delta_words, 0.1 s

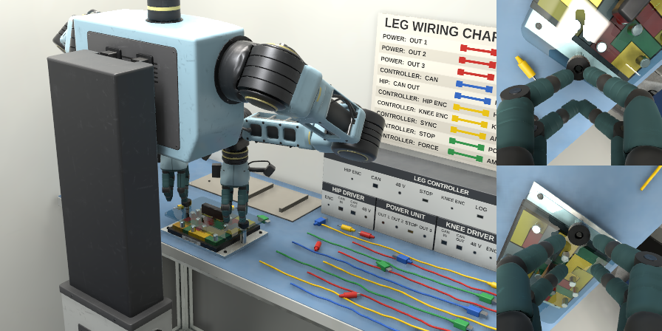R -23 705 1484, 1 100 0, -8 0 -100, 27, tips 19 -21 131, 19 21 131, -19 21 131, -19 -21 131. L -172 714 1603, 2 100 1, -5 1 -100, 8, tips 22 11 129, 19 -13 130, -19 -5 128, -19 5 128. Base. Camera 787, 0 37 93, 100 -1 0

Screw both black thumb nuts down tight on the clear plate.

R right 2 down 1 near 1 ccw 7 close 7t500506500i500495500m500495500r500505500 L right 4 down 10 cw 1 tipleft 1 close 8t497486494i500524489m500517490r500483490 B500500500
